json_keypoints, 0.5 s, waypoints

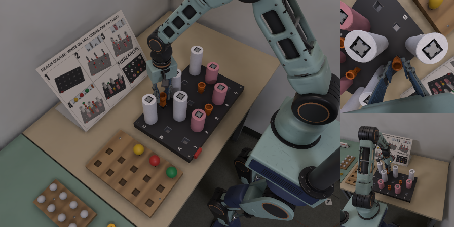R 496 63 97, 0 1 -100, 49 87 1, 30. Camera 84 574 929, 33 -46 -82, -80 -59 0
{"arm": {"points": [495.6, 62.6, 216.7, 483.5, 41.5, 96.6, 507.9, 85.0, 96.9]}}

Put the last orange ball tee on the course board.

{"arm": {"points": [494.9, 63.0, 203.5, 490.4, 54.9, 83.4, 500.4, 72.8, 83.6]}}
